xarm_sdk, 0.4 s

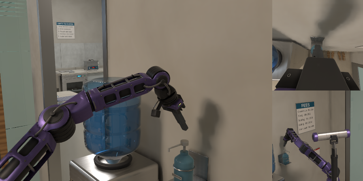R 758 -18 1231, 57 -1 -82, -2 -100 0, 0. Camera 6 -669 1554, 61 77 -18, 78 -62 0
arm.set_servo_cartesian([757.5, -18.2, 1231.4, 179.9, -34.6, -1.4])
arm.set_gripper_position(0)

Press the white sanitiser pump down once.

arm.set_servo_cartesian([759.7, -19.4, 1226.7, 180.1, -34.9, -1.6])
arm.set_gripper_position(3)
